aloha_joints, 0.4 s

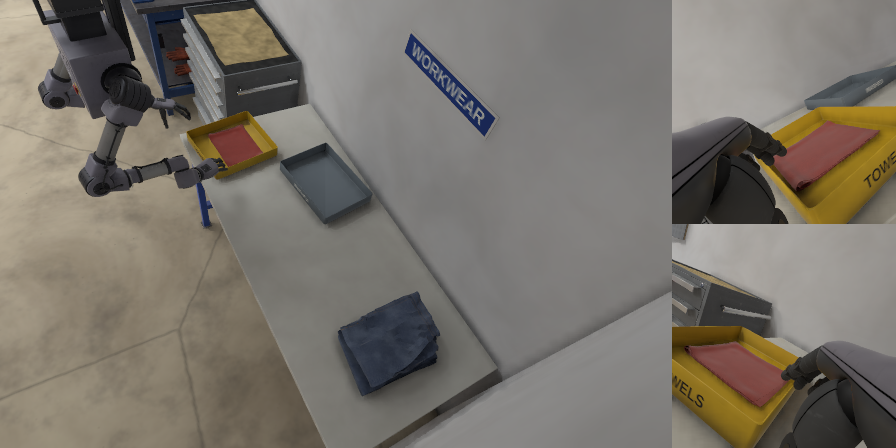R joints -40 6 122 51 -32 -38, 279 -181 915, 27 35 -89, 90 24 37, 96, tips 15 -12 123, 26 105 125, 5 106 125, -16 106 122, -40 102 103. L joints -40 4 122 51 -33 -40, 280 171 917, 28 -36 -89, -89 24 -38, 96, tips 15 12 123, 26 -105 125, 5 -106 126, -16 -106 122, -39 -99 105. Torso joints 626. Base. Camera -168 -1431 2415, 43 39 -81, 81 -56 16
[-0.701, 0.071, 2.133, 0.882, -0.583, -0.690, 1.00, 0.015, 0.012, 0.123, 0.026, -0.105, 0.125, 0.005, -0.106, 0.126, -0.016, -0.106, 0.122, -0.039, -0.099, 0.105, -0.705, 0.106, 2.128, 0.885, -0.560, -0.663, 1.00, 0.015, -0.012, 0.123, 0.026, 0.105, 0.125, 0.005, 0.106, 0.125, -0.016, 0.106, 0.122, -0.040, 0.102, 0.103, 0.626, 0.000, 0.000, 0.000]

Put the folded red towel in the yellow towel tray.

done
